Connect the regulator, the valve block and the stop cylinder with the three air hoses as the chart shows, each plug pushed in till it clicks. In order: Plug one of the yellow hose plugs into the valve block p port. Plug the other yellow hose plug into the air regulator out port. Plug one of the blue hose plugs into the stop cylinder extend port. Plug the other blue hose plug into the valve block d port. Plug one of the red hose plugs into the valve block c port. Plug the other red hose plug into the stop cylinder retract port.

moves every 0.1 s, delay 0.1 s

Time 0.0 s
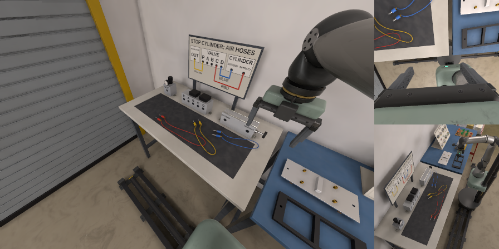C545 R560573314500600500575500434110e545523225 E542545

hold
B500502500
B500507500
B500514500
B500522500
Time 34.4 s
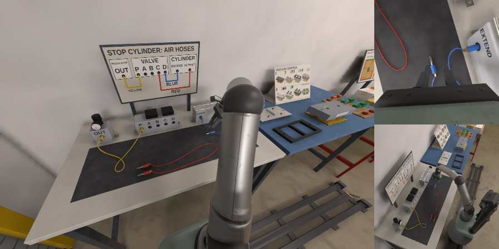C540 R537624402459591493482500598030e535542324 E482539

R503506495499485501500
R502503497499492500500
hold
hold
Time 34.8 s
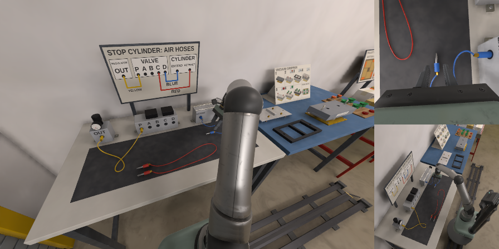C540 R539627400461591484463500593030e537545327 E482539

hold
R500513499500501500500
R499525499
R499527500500501500500
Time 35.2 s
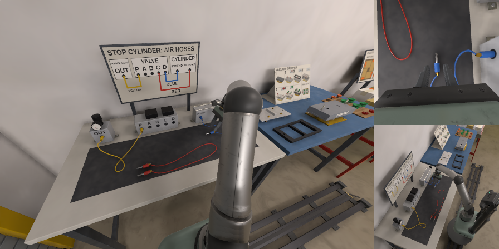C540 R539630400461591485464500593030e537545327 E482539

R499521500501502500500
R500512500
R500504500500500500500
hold
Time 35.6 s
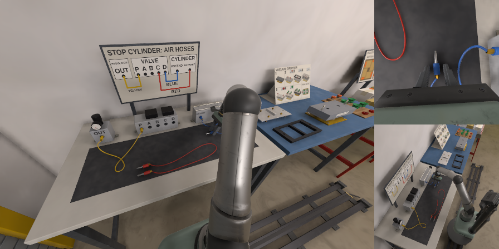C540 R538638400460591486466500594030e537547329 E482539

R500500500500500500469
hold
hold
hold
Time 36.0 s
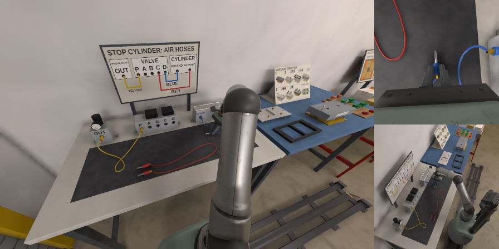C540 R538638400460591486466500594013e537547330 E482539

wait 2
R498477500500504500500
R495457500500509500500
R482459496500515500500
R468475494500521500500
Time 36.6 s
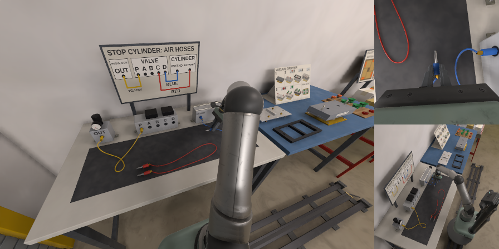C539 R537628400460591489472500596013e537544326 E482539

R462488492500527500500
R463496492500531500500
R463500492500531501500
R463500492500531501500
